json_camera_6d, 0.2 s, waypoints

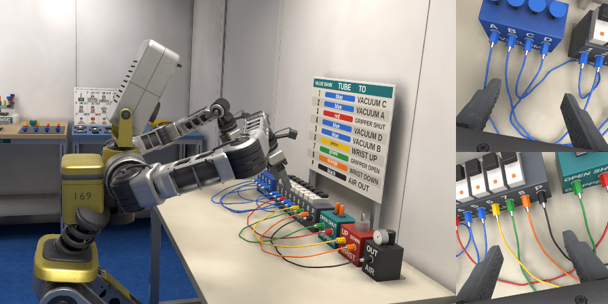R 167 89 1427, 39 82 41, 30 31 -90, 70. L 56 18 1763, 41 85 32, 31 21 -93, 70. Base. Camera 521, 6 -98 -19
{"right": {"position": [0.167, 0.089, 1.427], "rotation": [0.869, -0.478, 0.126, 0.301, 0.309, -0.902], "gripper": 0.070}, "left": {"position": [0.056, 0.018, 1.763], "rotation": [0.860, -0.477, 0.178, 0.306, 0.205, -0.930], "gripper": 0.070}, "base": [0.000, 0.000, 0.000]}

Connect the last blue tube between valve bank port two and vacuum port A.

{"right": {"position": [0.164, 0.099, 1.378], "rotation": [0.850, -0.509, 0.136, 0.300, 0.255, -0.919], "gripper": 0.086}, "left": {"position": [0.045, 0.023, 1.740], "rotation": [0.848, -0.504, 0.165, 0.302, 0.203, -0.932], "gripper": 0.086}, "base": [0.000, 0.000, 0.000]}
